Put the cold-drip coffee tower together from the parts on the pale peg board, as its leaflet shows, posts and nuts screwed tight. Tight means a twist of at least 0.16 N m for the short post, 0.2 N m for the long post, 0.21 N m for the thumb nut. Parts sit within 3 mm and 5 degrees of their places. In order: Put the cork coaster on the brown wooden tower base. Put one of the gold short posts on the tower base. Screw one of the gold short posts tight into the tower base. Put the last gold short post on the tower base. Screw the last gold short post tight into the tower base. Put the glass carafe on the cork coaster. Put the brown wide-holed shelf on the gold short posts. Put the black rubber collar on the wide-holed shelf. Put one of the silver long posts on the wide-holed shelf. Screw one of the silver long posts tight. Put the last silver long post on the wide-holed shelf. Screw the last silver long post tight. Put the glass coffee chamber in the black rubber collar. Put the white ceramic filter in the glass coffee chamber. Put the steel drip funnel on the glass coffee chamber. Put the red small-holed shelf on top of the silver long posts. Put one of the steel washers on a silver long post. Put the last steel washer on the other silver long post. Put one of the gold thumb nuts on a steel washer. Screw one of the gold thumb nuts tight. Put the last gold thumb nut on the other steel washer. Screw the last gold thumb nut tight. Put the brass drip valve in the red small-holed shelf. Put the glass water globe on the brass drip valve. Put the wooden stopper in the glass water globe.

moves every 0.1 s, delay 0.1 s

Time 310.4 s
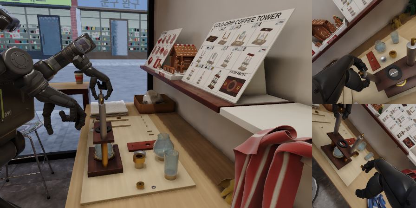C517 R434564398501600500583499556063t515508625i524585626m506586626r490540566l478539559e378521315 L442559479500600500413500450024t514473625i524434625m507436625r490460566l479461560e408496541

L499499501501448500500i500504500m500505500e500466448
L499498501501465500500i500504500m500505500
Li500504500m499500499
L499500501500503501500i500505500m499500499
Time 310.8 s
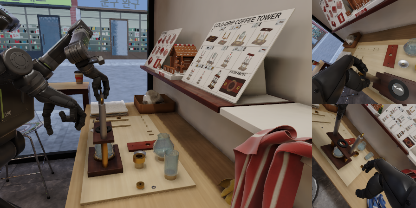C517 R434564398501600500583499556063t515508625i524585626m506586626r490540566l478539559e378521315 L442559479501600501460501408021t515474625i524438625m507438626r490460566l479461560e408488526

L499500500500524501500t500497500i499500500m500503499e494502515
L499500500500544501500t500492498i499501499m500505499l500500499
L499499500500556500500t500488497i499503498m500506498r500500497l500500497
L499499501499560500500t500488497i500506498m500507498l501500497
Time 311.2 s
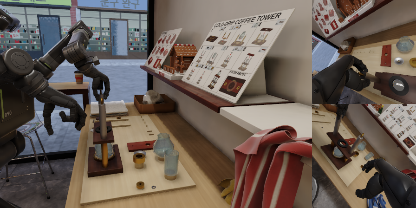C517 R434564398501600500583499556063t515508625i524585626m506586626r490540566l478539559e377521315 L443559478500600501425500434019t516473625i523439625m506439626r490460565l479461559e405492539

L499499501499559500500m500507497r500500497
L499499500499556500500r500500497l501499497
L499499500500554499500t499488497e480538543
L499499500499551499500r500500497l500500498
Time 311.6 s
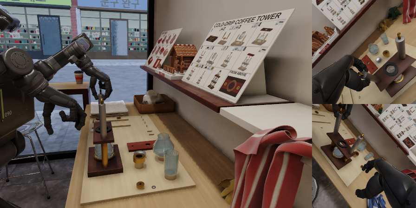C517 R434564398501600500583499556063t515508625i524585626m506586626r490540566l478539559e377521315 L442559478500600501401500513018t516472624i524439625m507439625r490460561l479461555e397508560

L499499500499548500500r500500497l500500498
L499499500499547501500
L500499500499547501500e505531509
L500500501499546500500t499489497r500499498l500499498e512531503
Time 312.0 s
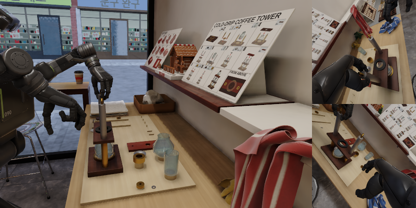C517 R434564398501600500583499556063t515508625i524585626m506586626r490540566l478539559e377521315 L442559478501600501434500575018t516472624i524439625m507439626r490460558l479460553e396520568

L499500501499548500500
L499500501500550501500
L499500501500554501500i498506498r499498499l500499499
L499499501500557501500
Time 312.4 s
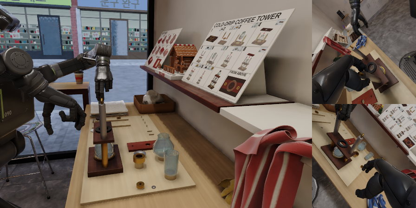C517 R434564398501600500583499556063t515508625i524585626m506586626r490540566l478539559e377521315 L442559478501600500499500600018t516472624i524439625m507439626r491459557l479459551e405528564

L499500501500560501500e539506465
L500500501500561501500
L500499501501550501500e530500464
L500499501501532501500
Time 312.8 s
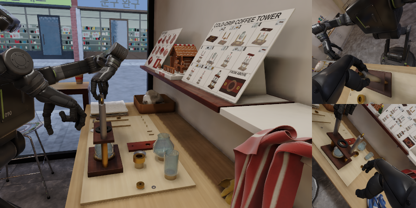C517 R434564398501600500583499556063t515508625i524585626m506586626r490540566l478539559e377521315 L442559478501600499575501566018t516472624i523439625m507439626r490458556l478459551e419531549

L499500501501516501500
L499500501501506501500
hold
Lt498489497m499507498r500499500
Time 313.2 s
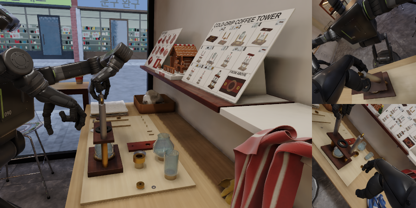C517 R434564398501600500583499556063t515508625i524585626m506586626r490540566l478539559e377521315 L442559478499600499587501549018t516472624i523439625m507439625r490458556l478459551e422530546

Lt498490497m499506498
L500499501500495500500t499496499i500503499m500503499
L500499501500487499500t501500500i500499500m501500500r500501500
L500499501500476499500t501501500m501499500e486496518
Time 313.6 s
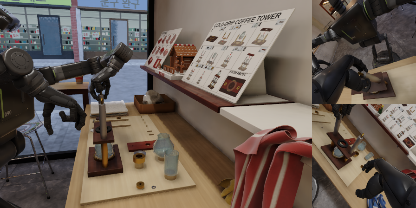C517 R434564398501600500583499556063t515508625i524585626m506586626r490540566l478539559e377521315 L442559478499600500585501553019t515472624i524438625m506438626r490457556l478459551e421531548

L500499501500466500500t501502500i500498500m500499500
L500499501500461500500t500503500i500498500m500499499
L499499501499460500500t500504500i500497500m500497499
L499499500499466500500t500502500i500494500m500494499r500500503l500500503e477496522
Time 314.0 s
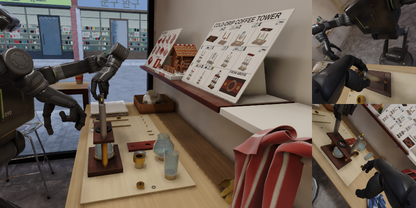C517 R434564398501600500583499556063t515508625i524585626m506586626r490540566l478539559e377521315 L442559478500600500550500587024t515475624i524435625m507435626r490458556l478459551e412530558

L499499500499474500500t500498500i500501500m499500500r500502509l501502507
L499498500500485500500t500494500i500505500m499505500r500502509l501502508
L499499500500494500500i500505500m500505500
Lt500495500i500506500m500505500
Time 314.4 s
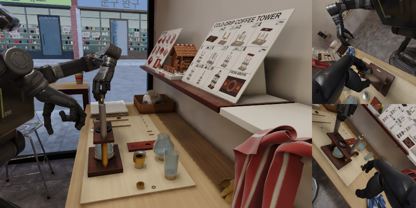C517 R434564398501600500583499556063t515508625i524585626m506586626r490540566l478539559e377521315 L442559478500600500519500598022t515472624i524436626m506436625r490460565l479461558e407528562

Lt500498499i500502499m500501499
Lt501488497i499506498m500506498r500499499l500500499
Lt502478492i498510496m499510495r500500497l500500497
Lt502474490i497513495m499512494
Lm499511495r500500497l501500497
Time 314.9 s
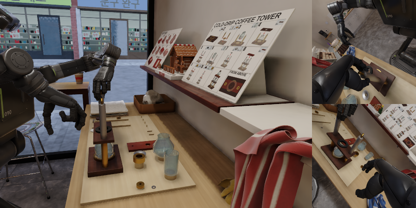C517 R434564398501600500583499556063t515508625i524585626m506586626r490540566l478539559e377521315 L442559478500600500519500598017t516470624i524438625m506438625r490460564l479461557e407529562

L499499500500508500500t502475491i498514495m500512495r500500497
L499499500500520500500l501499498
L500499500500527500500r500500497l500500498
L499499500500529500500
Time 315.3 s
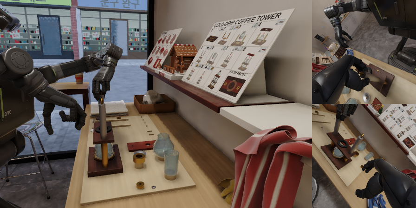C517 R434564398501600500583499556063t515508625i524585626m506586626r490540566l478539559e377521315 L442559478500600499537501593016t515470624i525438625m506438625r490460561l479460555e411530558

L499499500500530500500i497513496r500499497l500500498e519500480
L499499500500530500500
L499499500500530500500
L499499500500529500500r500499499l500499499e516498478
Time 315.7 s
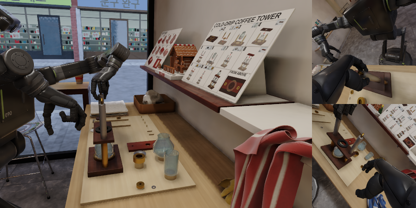C517 R434564398501600500583499556063t515508625i524585626m506586626r490540566l478539559e378522315 L442559478500600499573501568016t516470624i524438625m506438625r490459558l479460552e419531550

L499499500500520500500
L499499500501509499500
Lr499499499l500499499
L499499500500500500500
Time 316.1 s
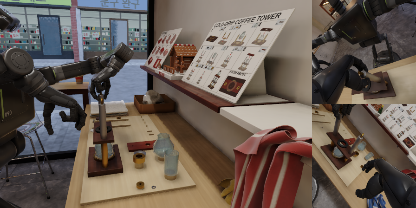C517 R434564398501600500583499556063t515508625i524585626m506586626r490540566l478539559e377521315 L442559478500600500588500548016t516470624i524438625m506438625r490459557l478459552e422530546

hold
Lt501477492i498512496m500510496r500499499
L499499500500494500500t500490497i499506498m500505498r500499500
L498499501500486500500t500501500i500499500m499500500r500501500
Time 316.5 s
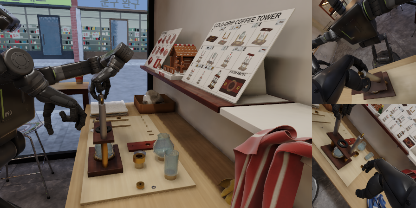C517 R434564398501600500583499556063t515508625i524585626m506586626r490540566l478539559e377521315 L442559478499600499587501549017t516470624i525438625m506438625r490457556l478458551e421530546

L498499501500476499500t500501500m500499500r500501500
L499499501500467499500t501501500i500498500m500498500e481499524
L499499501500462500500t501501500i500498500m500498500
L499499501500460500500t501503500i500496500m500496500e474497527
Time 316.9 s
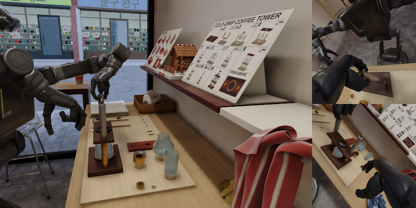C517 R434564398501600500583499556063t515508625i524585626m506586626r490540566l478539559e377521315 L442559478500600500561500579021t516472624i525436626m506436625r490458556l478458551e414530555

L499499500499466500500t500504500i499495500m500495500r500502503l500502504
L499498500499475500500t499499500i499501500m500501500r500501510l501502507
L499499500500486500500t499495500i499506500m500505500l501502508
L500499500500494500500i500506500m500505500
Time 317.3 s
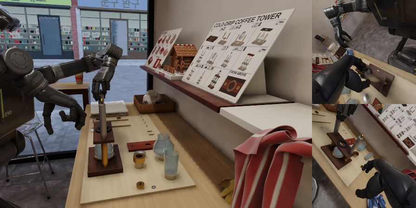C517 R434564398501600500583499556063t515508625i524585626m506586626r490540566l478539559e377521315 L442559478500600499521501598025t515474624i524434626m506434625r490460562l479460556e407529562

Lt500496500i500506500m500505500r500500502
Lt500501500i500501500m500505500
L499499500500509499500t500497499i499503499m500501499
L499499501500521499500t501486496i499507497m500505497r500500498l500500498e512499489
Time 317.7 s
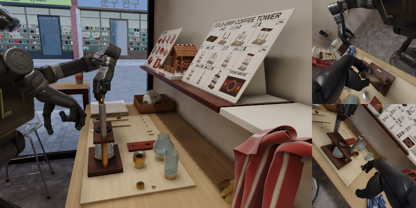C517 R434564398501600500583499556063t515508625i524585626m506586626r490540566l478539559e377521315 L442559478500600499520501598020t515473625i524437626m506438626r490460566l479461560e408529561

L500500501500527500500t502478493i498511496m500508495r500500497
L500500500500529500500t501480494m500508497r500500497l501500497
L499499500500530500500r500500497
L499499500500530500500t500480494i498512497m499509497r500500497l501499497
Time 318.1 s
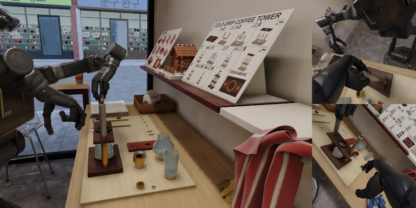C517 R434564398501600500583499556063t515508625i524585626m506586626r490540566l478539559e377521315 L442559478500600499556501583017t516470624i524438625m506439625r490460563l479461557e415530554

L499499500501530500500t500479493i498512496m499509496r500500497e517499479
L499499500501529500500t500480493r500500497l500500498
L499499500500521500500t499478492i498514495m500509496r500499497l500500498
L500499501500509500500t499475491i498515495m500510496l500500498
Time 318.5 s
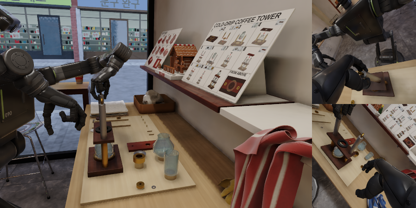C517 R434564398501600500583499556063t515508625i524585626m506586626r490540566l478539559e378521315 L442559478500600499585501552016t518470624i523438626m505440625r490460559l479460554e422530546

L499499501r500499498l500499498
Lm500510495
Lt497475491r500499498l500499499
hold
hold
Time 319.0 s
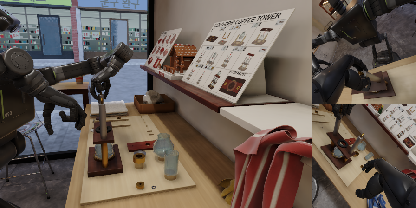C517 R434564398501600500583499556063t515508625i524585626m506586626r490540566l478539559e378521315 L442559478500600499587501549016t518469624i524438626m505439625r490458556l478459551e422530546

L499499500t496476490m501510495r499498499l500499499
hold
L499499500500501500500
hold
hold
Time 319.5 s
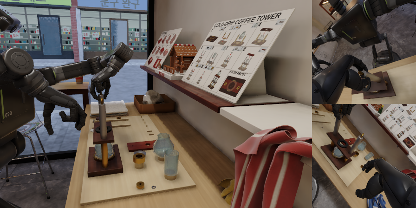C517 R434564398501600500583499556063t515508625i524585626m506586626r490540566l478539559e378521315 L442559478499600499587501549016t518470624i524438626m506439625r490457555l478458550e422530545

L499499500500492500500t496484495i499510497m500507497
L499499501500483500500t499496499i500502499m500502499e490497513
L498499501500473499500t501500500i500499500m500499500
L498499500500465499500t501501500i499498500m500499500
